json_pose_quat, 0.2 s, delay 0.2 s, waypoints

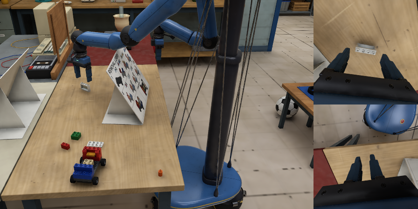R 294 -243 115, 0 2 -100, -39 92 1, 23. L 644 83 82, 0 -1 -100, 93 -38 0, 80. Base. Camera -81 1423 737, 19 -85 -49, -97 -23 1
{"right": {"position": [0.294, -0.243, 0.115], "rotation": [0.003, -0.200, 0.980, 0.007], "gripper": 0.023}, "left": {"position": [0.644, 0.083, 0.082], "rotation": [0.002, 0.831, 0.557, -0.003], "gripper": 0.080}, "base": [0.000, 0.000, 0.000]}

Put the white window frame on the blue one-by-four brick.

{"right": {"rotation": [0.004, -0.201, 0.980, 0.007]}, "left": {"position": [0.644, 0.081, 0.055], "rotation": [0.002, 0.832, 0.554, -0.004]}, "base": [0.000, 0.000, -0.001]}
